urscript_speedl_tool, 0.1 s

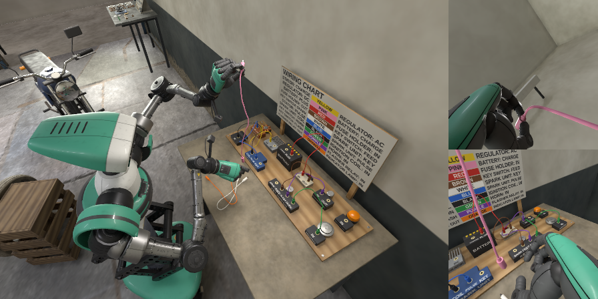R -1 779 642, 31 73 61, 89 1 -46, 14, tips 17 27 107, 17 68 108, 6 43 74, -10 40 66, -22 39 59. L 37 357 714, 91 -38 18, 20 77 61, 2, tips 18 -34 106, 19 -56 108, 6 -46 63, -10 -43 56, -22 -42 51. Base. Camera 984, -6 72 69, 100 8 0

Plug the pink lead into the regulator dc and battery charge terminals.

speedl(in_tool([0.037, 0.001, 0.023, -0.17, -0.07, -0.09]), a=5) # right
rq_move(219) # right
set_thumb([0.000, 0.000, 0.000]) # right
set_index([0.000, 0.000, 0.000]) # right
set_middle([0.000, 0.000, 0.000]) # right
set_ring([0.000, 0.000, 0.000]) # right
set_little([0.000, 0.000, 0.000]) # right
speedl(in_tool([0.000, 0.000, 0.000, 0.00, 0.00, 0.00]), a=5) # left
rq_move(255) # left
set_thumb([0.000, 0.000, 0.000]) # left
set_index([0.000, 0.000, 0.000]) # left
set_middle([0.000, 0.000, 0.000]) # left
set_ring([0.000, 0.000, 0.000]) # left
set_little([0.000, 0.000, 0.000]) # left
set_base([0.000, 0.000, 0.00])
